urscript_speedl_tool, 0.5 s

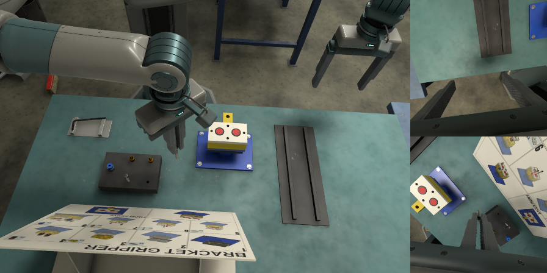R -47 590 326, -1 100 0, -77 0 -64, 8. L 375 591 525, 0 100 0, -100 0 5, 112. Base. Camera 756, 3 86 51, 100 -3 0

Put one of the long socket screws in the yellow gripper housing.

speedl(in_tool([0.059, -0.191, -0.035, -0.01, -0.01, -0.23]), a=5) # right
rq_move(255) # right
speedl(in_tool([0.000, -0.001, 0.000, 0.00, 0.00, 0.00]), a=5) # left
rq_move(32) # left
set_base([0.000, 0.000, 0.000])
